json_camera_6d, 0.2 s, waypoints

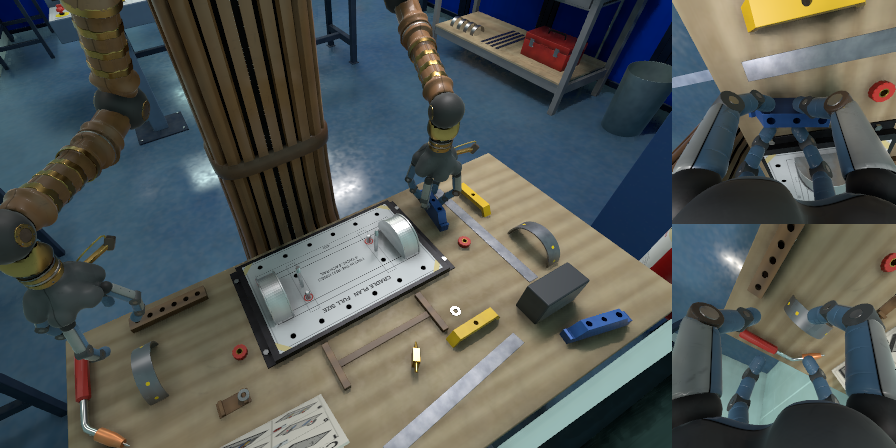R -472 205 741, 6 66 75, 32 70 -64, 95, tips 0 -57 179, 57 0 178, 0 58 178, -57 0 179. L 277 -81 1066, 6 66 75, 88 31 -35, 43, tips 0 31 179, 31 0 178, 0 -31 179, -31 0 179. Base. Camera 813, -6 -66 -75
{"right": {"position": [-0.472, 0.205, 0.741], "rotation": [0.946, -0.279, 0.164, 0.318, 0.699, -0.641], "gripper": 0.095, "thumb": [0.000, -0.057, 0.179], "index": [0.057, 0.000, 0.178], "middle": [0.000, 0.058, 0.178], "ring": [-0.057, 0.000, 0.179]}, "left": {"position": [0.277, -0.081, 1.066], "rotation": [0.466, -0.681, 0.565, 0.883, 0.314, -0.349], "gripper": 0.043, "thumb": [0.000, 0.031, 0.179], "index": [0.031, 0.000, 0.178], "middle": [0.000, -0.031, 0.179], "ring": [-0.031, 0.000, 0.179]}, "base": [0.000, 0.000, 0.000]}

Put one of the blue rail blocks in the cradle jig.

{"right": {"position": [-0.472, 0.204, 0.741], "rotation": [0.946, -0.280, 0.163, 0.318, 0.700, -0.640], "gripper": 0.095, "thumb": [0.000, -0.057, 0.179], "index": [0.057, 0.000, 0.178], "middle": [0.000, 0.058, 0.179], "ring": [-0.057, 0.000, 0.179]}, "left": {"position": [0.276, -0.081, 1.066], "rotation": [0.466, -0.681, 0.565, 0.883, 0.315, -0.349], "gripper": 0.039, "thumb": [0.000, 0.031, 0.179], "index": [0.027, 0.000, 0.178], "middle": [0.000, -0.027, 0.179], "ring": [-0.026, 0.000, 0.179]}, "base": [0.000, 0.000, 0.000]}
